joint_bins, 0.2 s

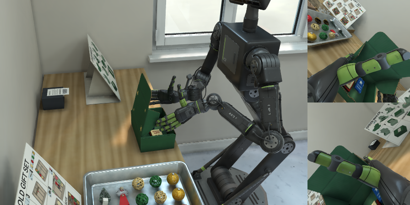R joints 11 15 -58 111 -62 -56 162, 463 34 961, 71 71 -1, 71 -71 0, 96, tips 122 2 32, 26 141 99, 7 143 112, -17 141 101, -33 112 96. L joints 2 41 -36 137 -11 -58 138, 429 110 956, 57 -76 -31, -72 -65 24, 96, tips 122 -1 32, 26 -142 99, 6 -143 112, -18 -145 97, -38 -123 85. Torso joints 440. Base. Camera 802 1416 1791, -20 -84 -51, -98 22 2

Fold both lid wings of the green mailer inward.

128 128 128 128 128 128 128 255 128 128 128 128 128 128 128 128 129 128 128 128 128 128 128 128 128 128 128 128 128 128 254 128 128 128 128 128 128 128 128 128 128 128 128 128 128 128 128 128 128 128
